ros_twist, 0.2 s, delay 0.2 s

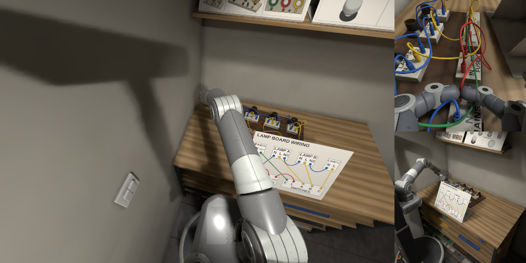R 684 90 73, -2 -82 -58, -100 3 -1, 0, tips 0 -13 157, 30 107 170, 0 10 159, -30 107 170. Base. Head 16 55. Camera 8 176 875, 55 16 -82, 27 -96 0

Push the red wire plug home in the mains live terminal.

twist: {linear: {x: -0.001, y: 0.027, z: 0.129}, angular: {x: 0.20, y: -0.04, z: 0.00}}
gripper: {position: 0.065}
thumb: {thumb_x: 0.000, thumb_y: -0.021, thumb_z: -0.003}
index: {index_x: 0.000, index_y: 0.010, index_z: -0.012}
middle: {middle_x: 0.000, middle_y: 0.012, middle_z: -0.003}
ring: {ring_x: 0.000, ring_y: 0.007, ring_z: -0.011}
cmd_vel: {linear: {x: 0.000, y: 0.000}, angular: {z: 0.00}}
head: {pan: 0.00, tilt: 0.00}
